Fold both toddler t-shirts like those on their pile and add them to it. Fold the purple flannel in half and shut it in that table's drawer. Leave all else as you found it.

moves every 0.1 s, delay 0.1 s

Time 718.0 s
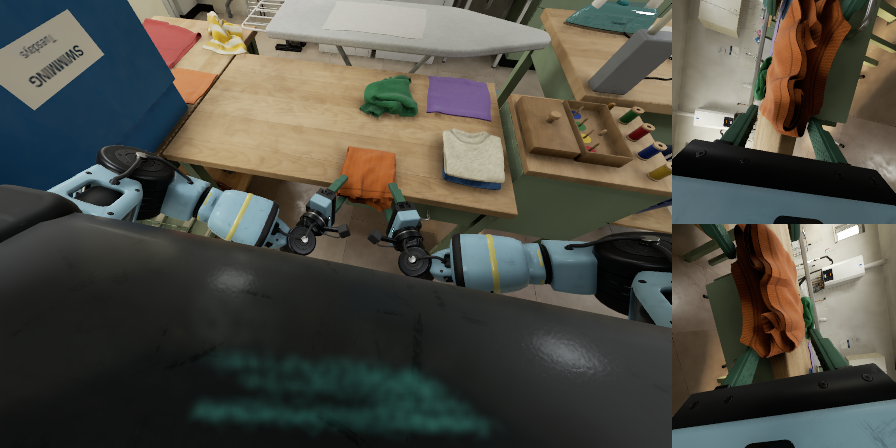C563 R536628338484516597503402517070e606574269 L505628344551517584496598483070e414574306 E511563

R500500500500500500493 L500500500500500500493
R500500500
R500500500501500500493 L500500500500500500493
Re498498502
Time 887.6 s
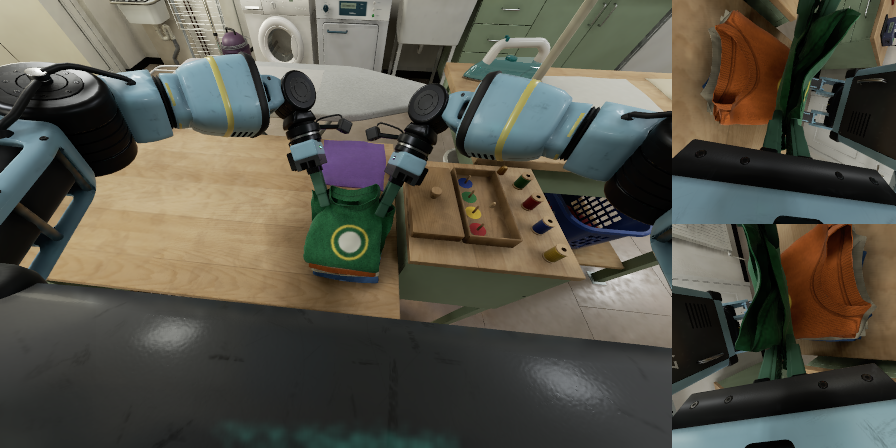C557 R523598319461572443507564576008e592540292 L494597324528572437493436424008e422538308 E506557

R501512508496500500500 L501514508496500501500
R501510507496500500500 L501512507496500501500
R500509505496501500500 L501511506496500500500
R500507503497500500500e491504502 L500509504497500500500
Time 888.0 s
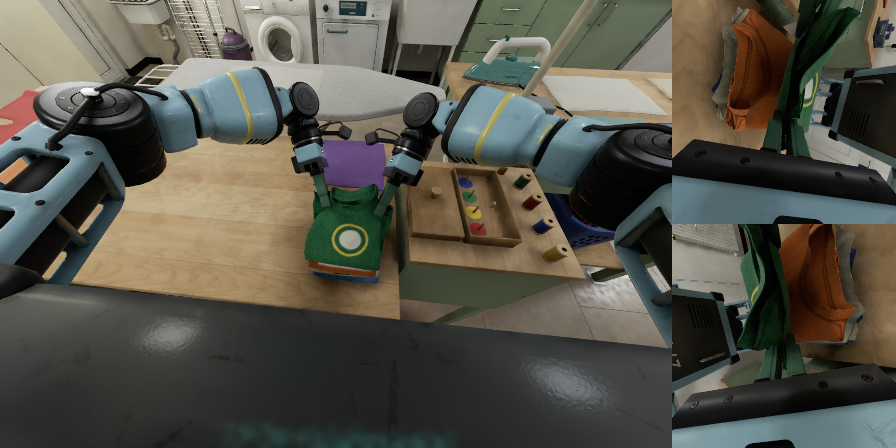C557 R523603322461568438506569572008e586545294 L494602327528568432494430428008e429543309 E506557

R500503501 L500505502
R500501500
hold
hold
hold
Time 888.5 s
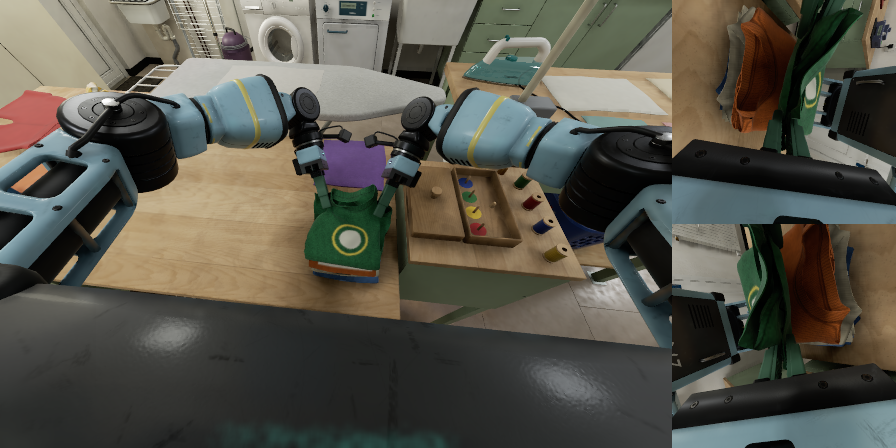C557 R523604322461567437506570571008e584546294 L494604328528566431493429430008e432546309 E506557

hold
L500500501
R501500501 L501500501
hold
hold
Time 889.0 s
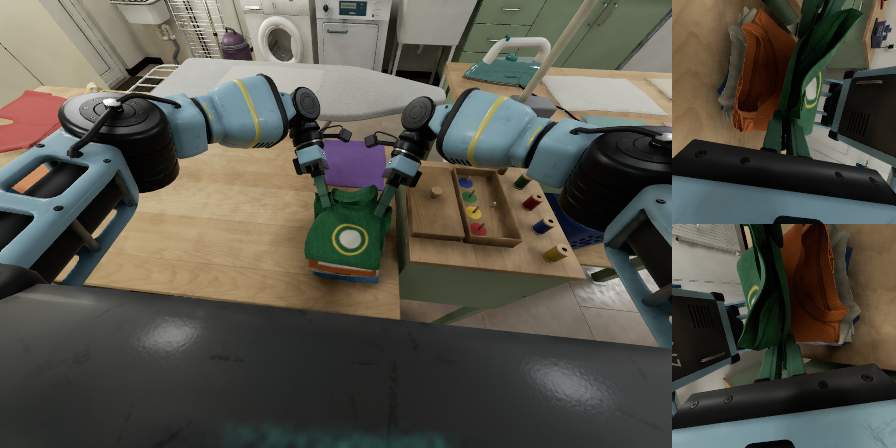C557 R523604323461567437506570571008e584546294 L494604328528567431493429429008e432546309 E506557

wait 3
R500501501498500500500 L500501501498500500500
R500503501 L500502502
R500504501498500500500 L500503502498500500500
R501503502497500500500 L500503501498500500500
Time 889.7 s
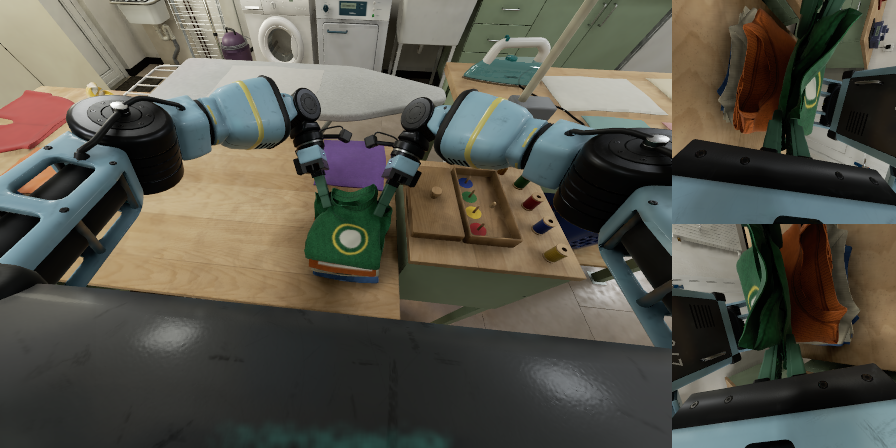C557 R523605323461566436506571570008e583547294 L494604329528565430494428431008e434547309 E506557

R500502501 L501502500498500501500
hold
hold
hold
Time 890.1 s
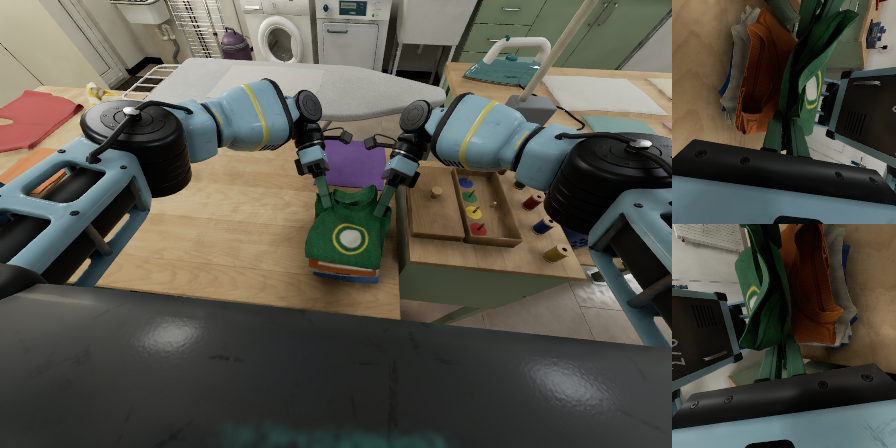C557 R523606323461564434506573568008e581549295 L495605329527564428494427432008e436548309 E506557

hold
R500500500500500500514 L499500500500500499516
hold
hold
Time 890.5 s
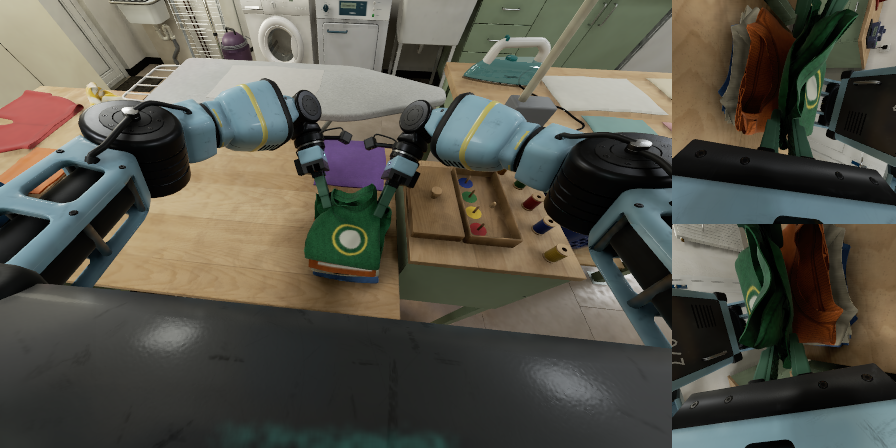C557 R523606323461565435506573568022e581549295 L494605329528564428494427432019e435548309 E506557

hold
hold
hold
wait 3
R503500502 L498499502
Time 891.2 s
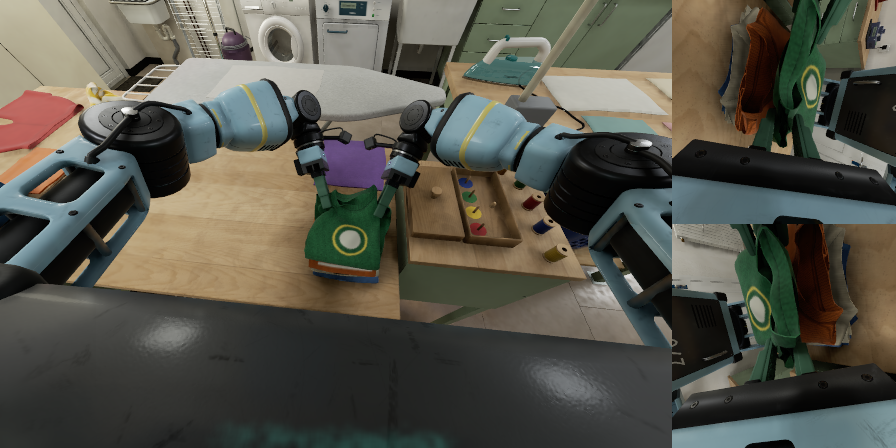C557 R523606323461564434506573568022e581549295 L494605329528564428493427432024e435548309 E506557

R505499503 L496499504
R507498504 L494499506
R509498505 L493499507
R510498506501500500500 L491499508501500500500
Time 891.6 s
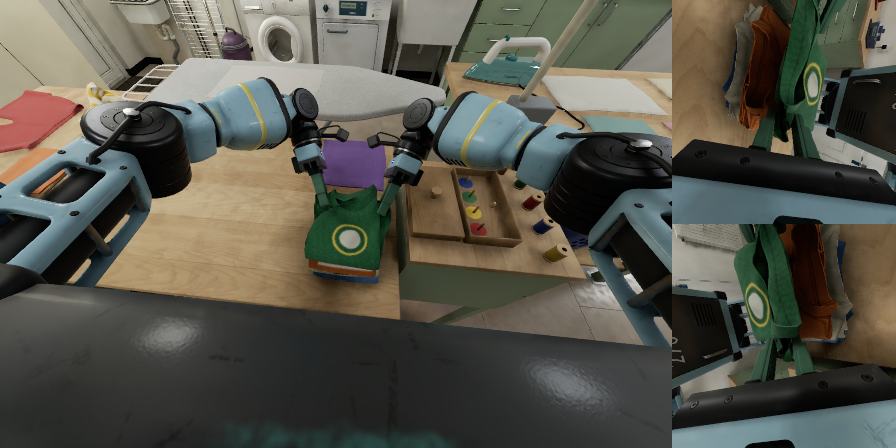C557 R526605325461564434506573568022e581549295 L492605331528564428494427432024e436548309 E506557

R510498506502500500500 L490499508502500500500
R511497506503500500500 L489498508503500500500
R512497506504500500500 L489497507504500500500
R511497505504500500500 L490496506504500500500
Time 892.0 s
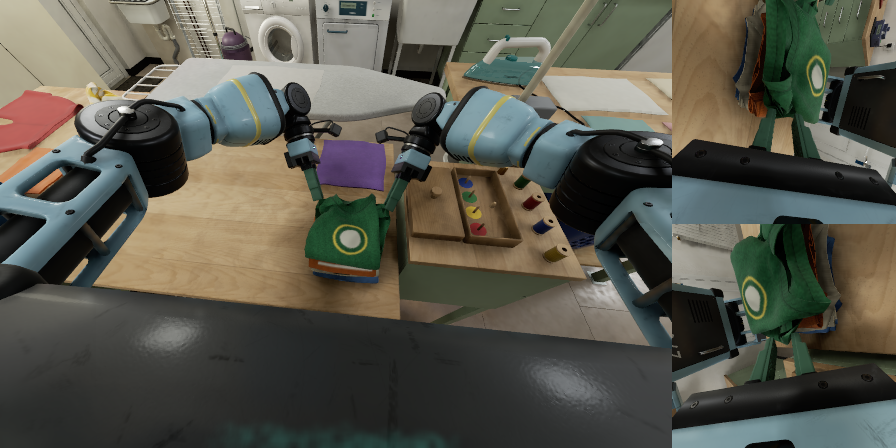C557 R530604327461567437506571571022e582548294 L488604334528566431493429430024e435548309 E506557

R509496503505500499500 L491496504505500500500
R507495502508500499500e517485496 L493495502508500499500e481484500
R505492500511500499500 L495492501511500499500
R504489498513500499500 L495489499513500499500
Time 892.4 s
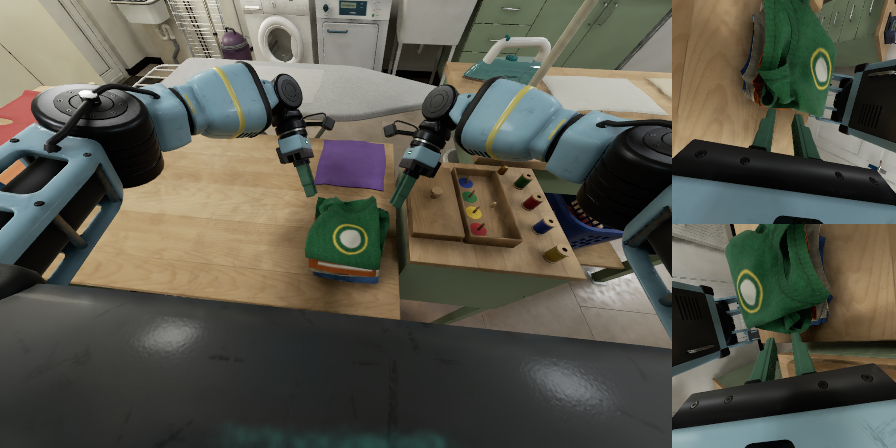C557 R534602329461573444507563577022e588544293 L485602336528573438493437423024e428543309 E506557

R504487498514500499500 L496488498513500499500
R503486499513500499500 L496487499513500498500
R503487498512500499500 L497487499512500498500
R502489498510500499500 L498488499510500499500
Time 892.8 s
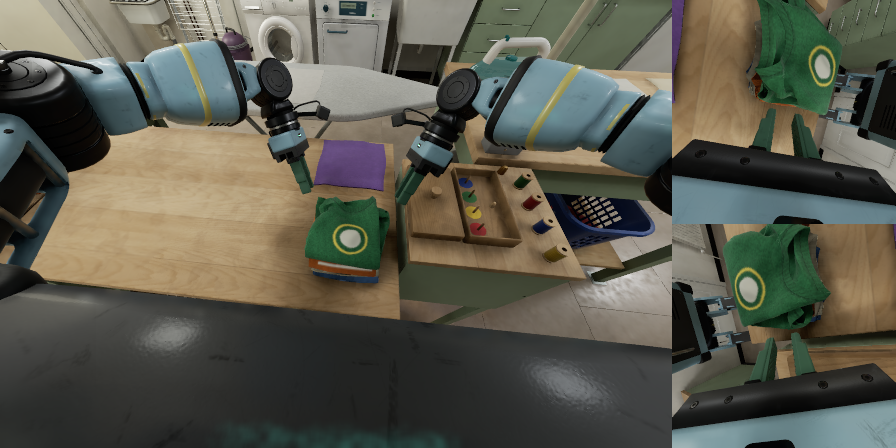C557 R535597328463583460508546588022e598536289 L483597335530583453492453412024e416535307 E506557

R502490499508500499500 L499490499508500499500
Re505490496 L499495500505500500500e493490496
R500498500502500500500
L500500500
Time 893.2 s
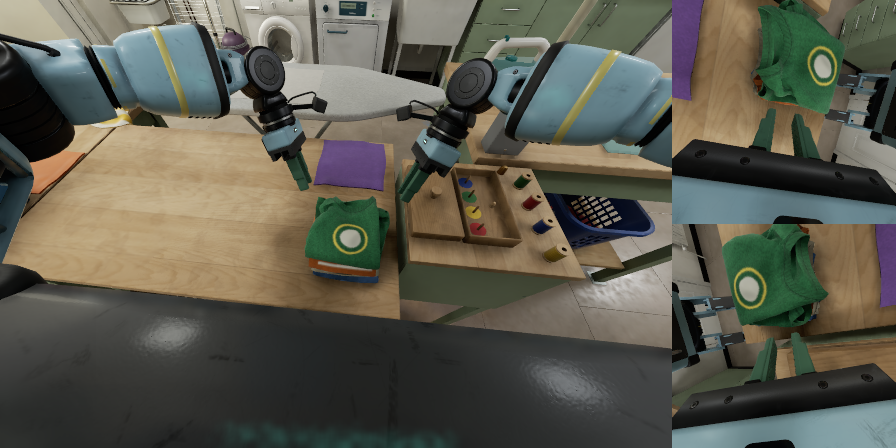C557 R536594327463587468508537592022e603531286 L482593335530587462492463408024e410529305 E506557

hold
hold
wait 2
R500501499501500500512 L501500504501496501540
R500500499503500500500 L501501508502492503540
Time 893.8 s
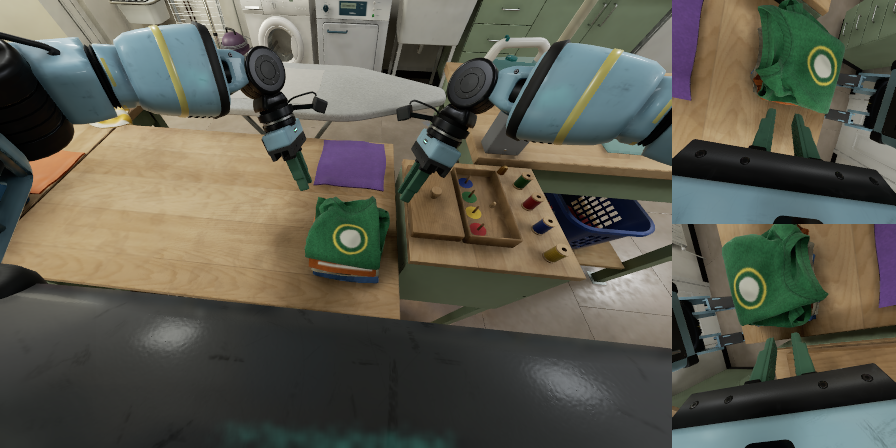C557 R536594327463588469508537593022e603530286 L482593335530587462492463408024e410529305 E506557

R501499498505500500500 L501501511503489504540
R501499497506500499500 L502502514504488505540
R502500497506500499500 L503504515505486506528
R502500498506500499500 L503505517505485506500e508491501
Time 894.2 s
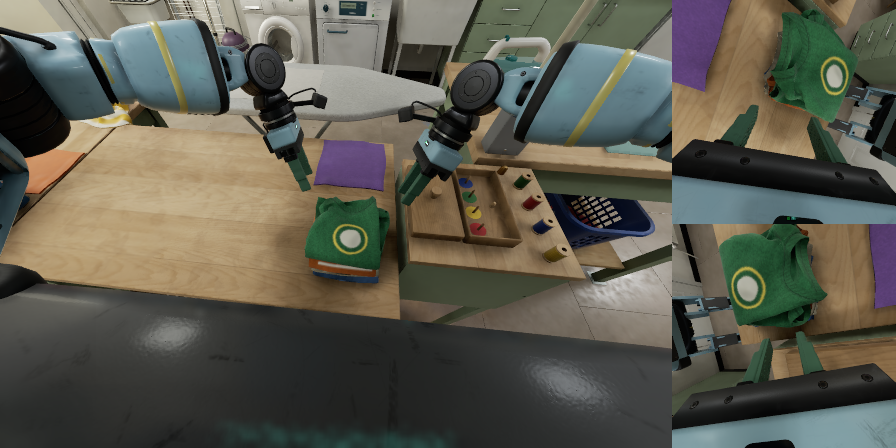C557 R536593327464590474508530595034e606529284 L483594340530590470508466406077e411527305 E506557

R502500497507500499500 L504504518505485507500
R501499497507500500500 L504504518505484507500
R501499497507500500500 L504505518505483507500
R501499498507500499500 L503505518505484507500
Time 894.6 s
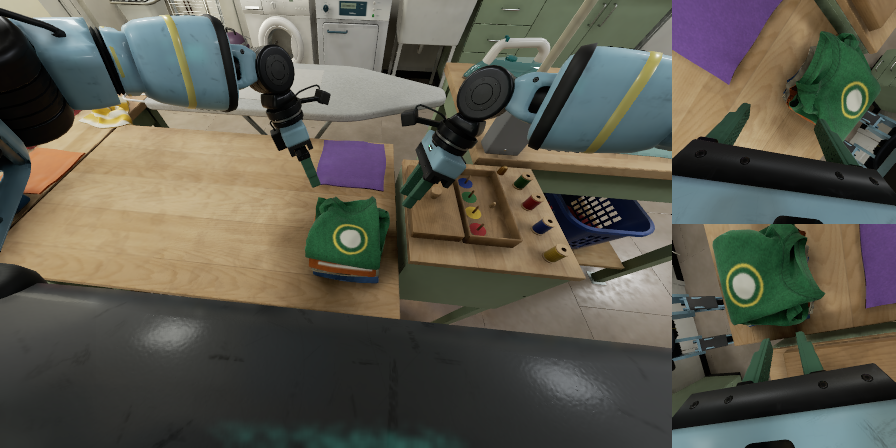C557 R537594325465592484508521598034e610528281 L485596347526595483533475409090e416524305 E506557

R501499497507500499500 L504505517505485507500
R501499497507500499500 L504506516505484506500e517493502
R501499497507500500500 L506506516505484504500e517494502
R500500497506500500500 L507506515504485503500
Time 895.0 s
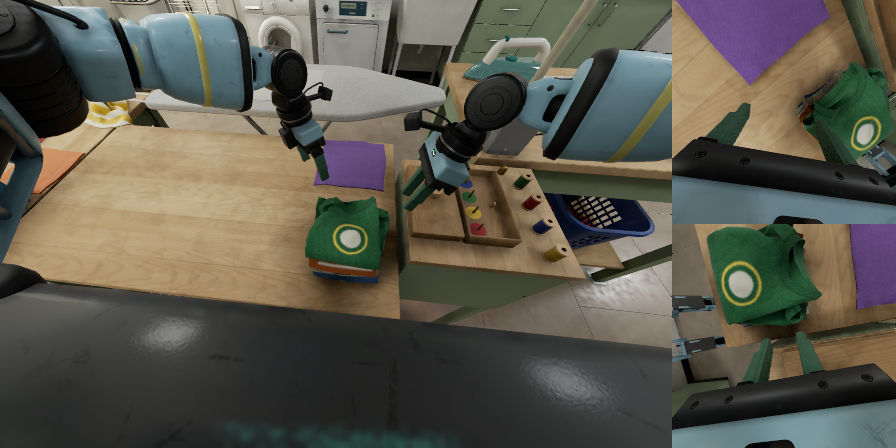C557 R537593324466594494509510599034e613526278 L486599355519598496556486418090e422522306 E506557

R500500497506500499500e504494495 L507507515503485503500
R499500497506500499500 L508508516503485502500
R499500497506500499500 L509510515503484501500
R500501497506500500500 L509512515503484501500e514513503
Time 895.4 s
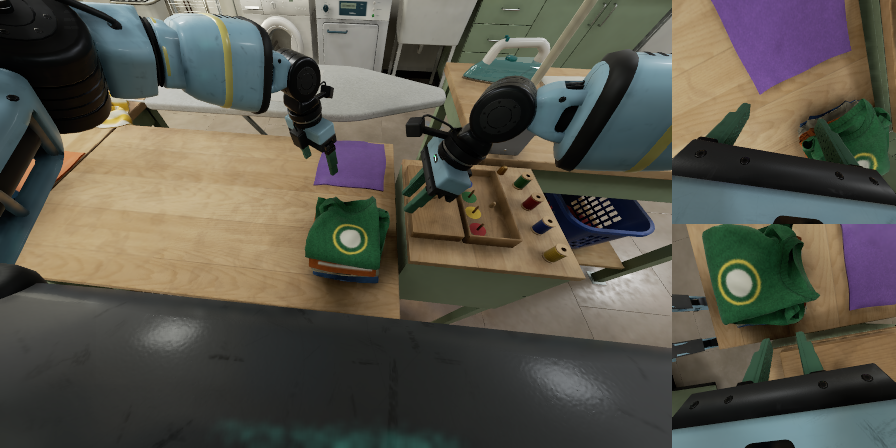C557 R537593323466594503509500600034e615524276 L489602362515599505574492433090e430522307 E506557

R500499497506500500500 L509511515504485502500e515514503
R500500497506500499500 L509512515504485502500
R500499497507500499500 L509511514503485501500
R500500497506500499500 L508512513503484501500e517515501
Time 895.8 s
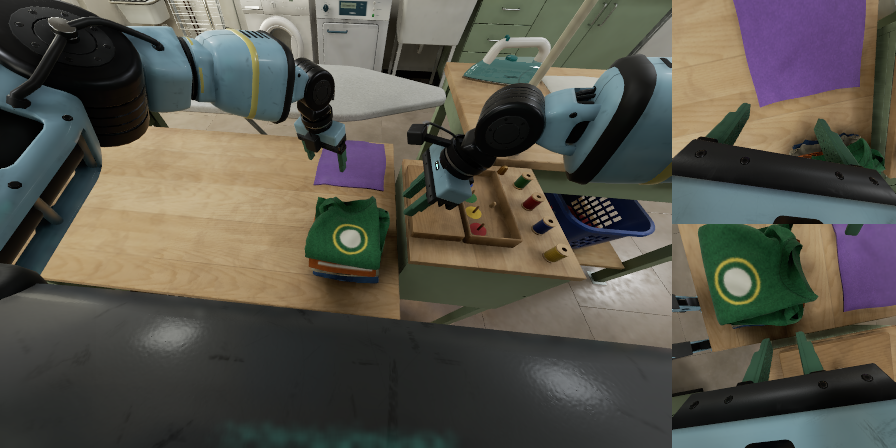C557 R537593321467594511509491599034e617523274 L493607368510599513588497452090e437527308 E506557

R499500497506500500500e502495496 L507513511503484502500
R499500498506500500500 L507514510503485502500
R500499498506500500500 L506513510503487501500
R500500497505500500500 L505516508503490500500e511520500
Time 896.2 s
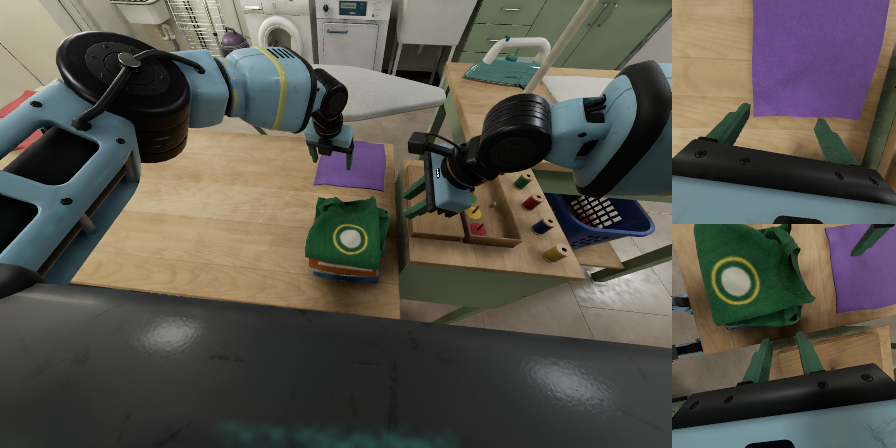C557 R537593320468592520509481598034e619521272 L497612373504598518597501474090e446533309 E506557

R499500498504500499500 L504516506502492499500
R499500499504500499500 L503519504501493499500
R500500499503500500500 L503517504501495499500
R501501499503500500500 L503515502501496499500
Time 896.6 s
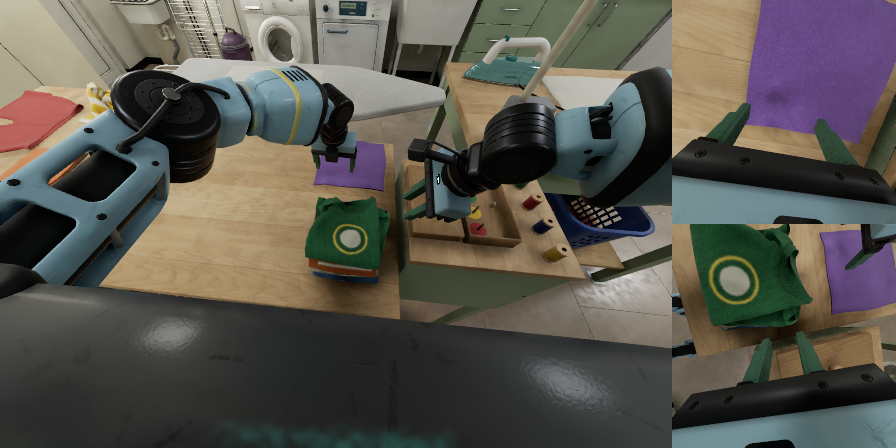C557 R537593319468591527508474596034e620521271 L498619376502598521599501488090e451541308 E506557

L501512501
L500511500
L500510500
L500509500
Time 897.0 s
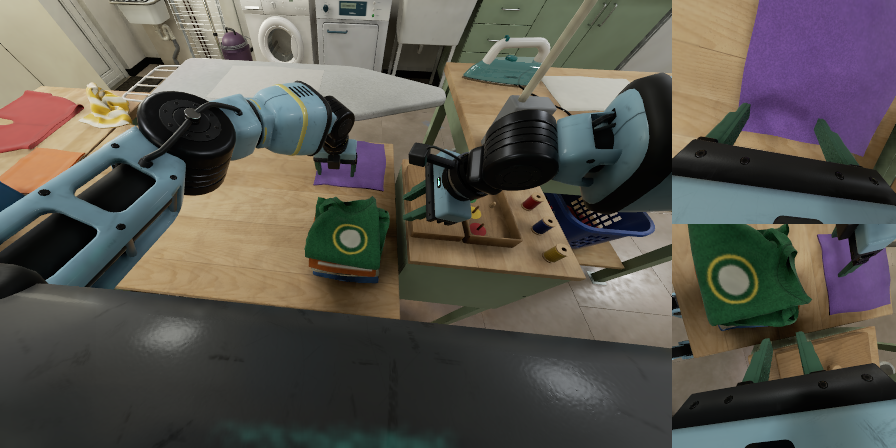C557 R537593319468590529508472596034e620521271 L499625377502597522600500491090e453546307 E506557

L500507500
L499504501
hold
hold
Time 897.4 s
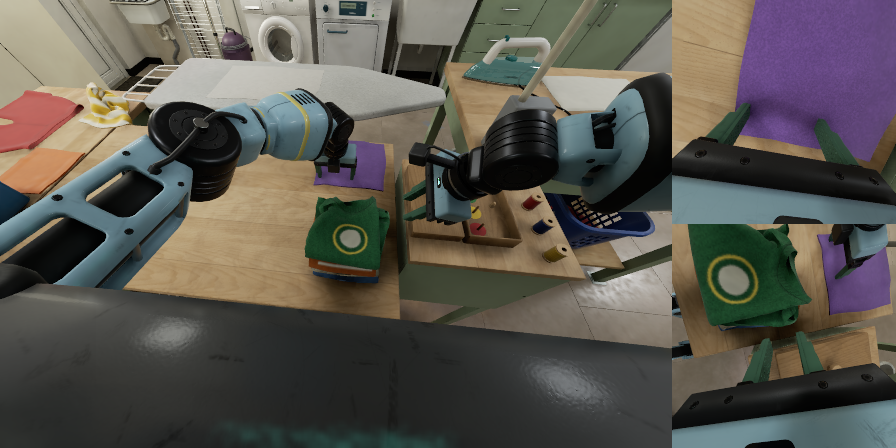C557 R537593319468590529508472596034e620521271 L499628377502597522600500491090e454548307 E506557

hold
L497502500
L493502500
L489502500
L487502499
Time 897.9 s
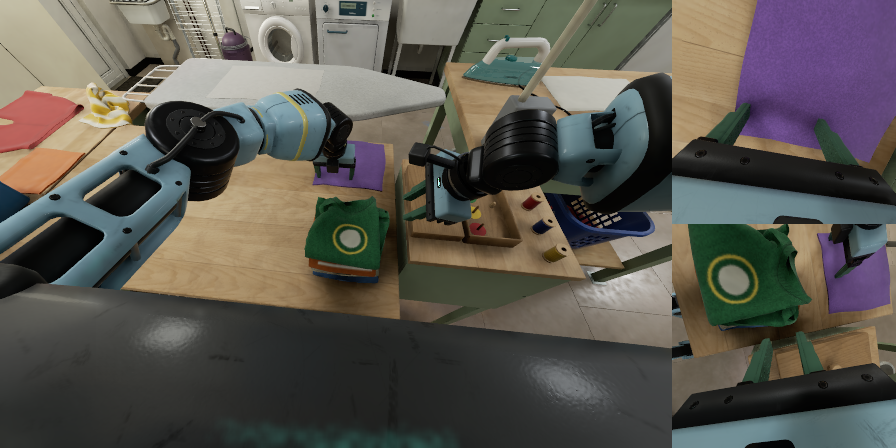C557 R537593319468590529508472596034e620521271 L498628377502597522600500491090e452548307 E506557

L484501499499500500500
L482501499
L481502499e484493503
L481502499e486492503
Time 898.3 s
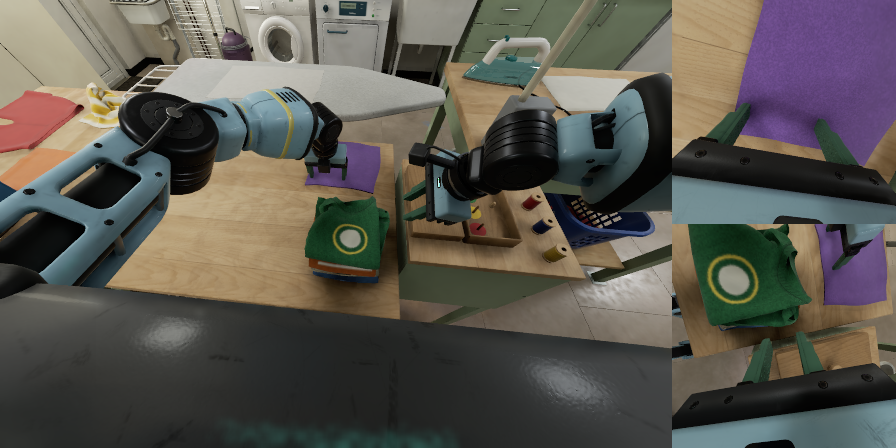C557 R537593319468590529508472596034e620521271 L492628376502598522600500491090e445546309 E506557

L479502499
L478502500499500500500
L479502499
L479502499e479503500
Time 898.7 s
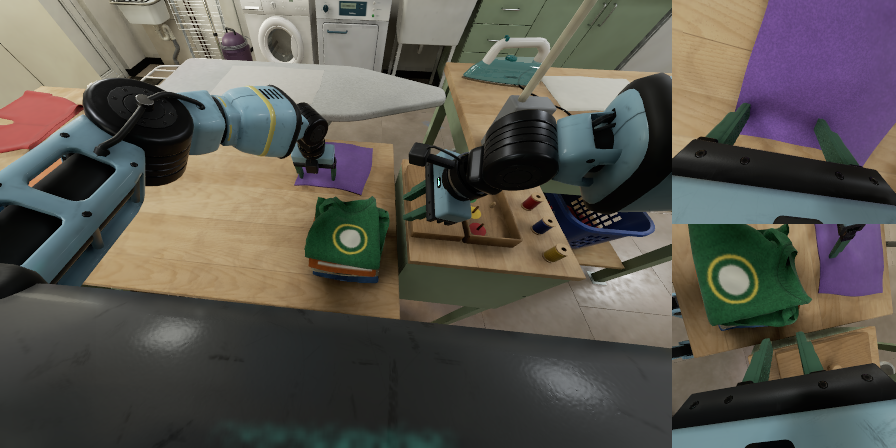C557 R537593319468590529508472596034e620521271 L483628376503598521600499491090e438543309 E506557

L477501498499499501500
L474501497
L472502497499500500500
L472502497
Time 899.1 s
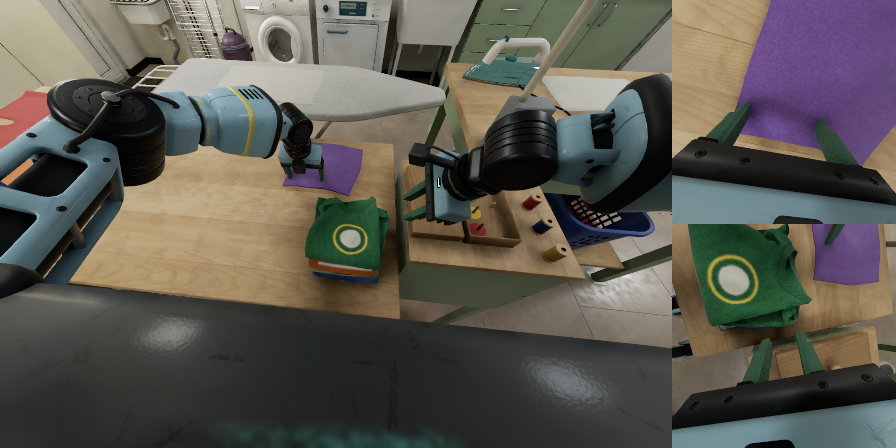C557 R537593319468590529508472596034e620521271 L474628375502598521600500492090e429542309 E506557

L472502497
L471502497499500500500
L473502497
L476502496e482495496
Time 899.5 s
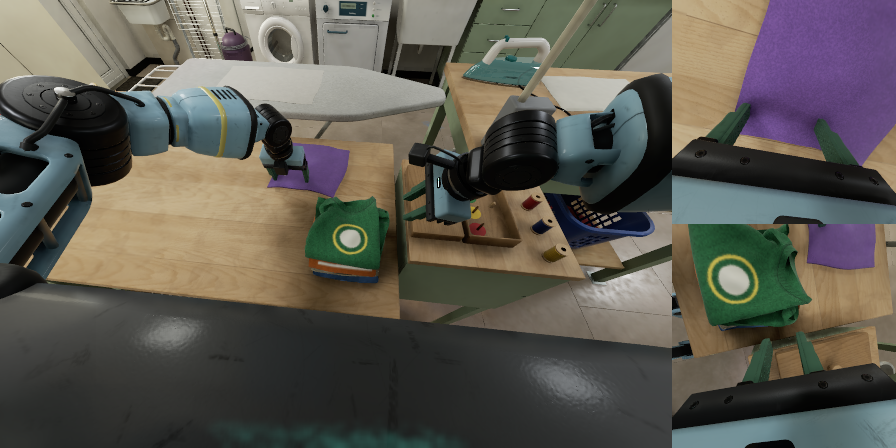C557 R537593319468590529508472596034e620521271 L464628374502598520600499491090e419541308 E506557

L477502494499500501500
L478502492498500501500
L479501488498500500500
L481501484498500500500
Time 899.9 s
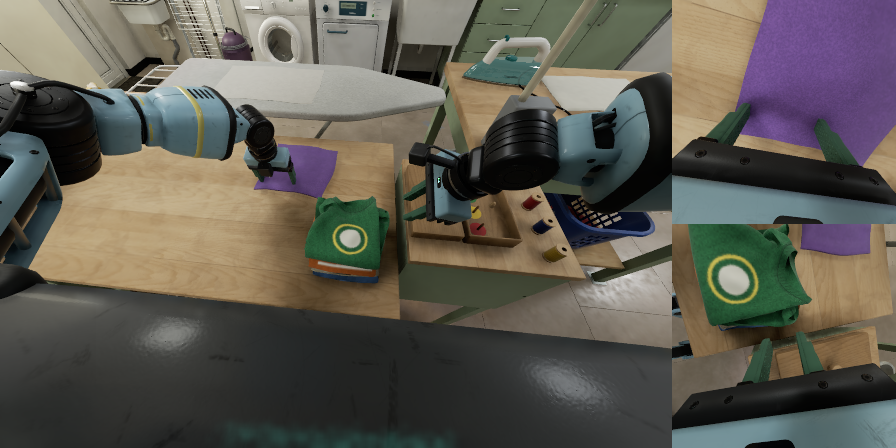C557 R537593319468590529508472596034e620521271 L453628371502598518600500491090e411539306 E506557

L484501484498500500500e478503492
L487501487498500500500e482504493
L492501493
hold
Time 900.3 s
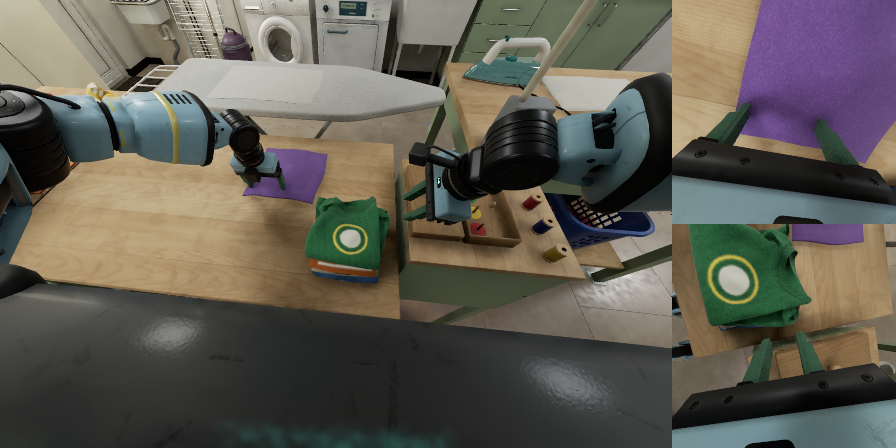C557 R537593319468590529508472596034e620521271 L446628365502599516600499491090e402539302 E506557

L500501499
hold
hold
L497501496499499500500
L495501492
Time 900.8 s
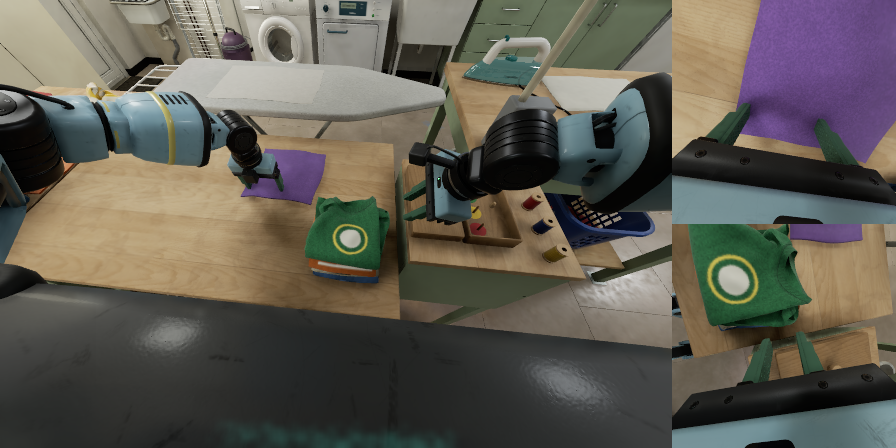C557 R537593319468590529508472596034e620521271 L445628364502599516600500491090e402539302 E506557

L493501487499499500500
L492500484498499500500
L492500482
L492501481498499500500
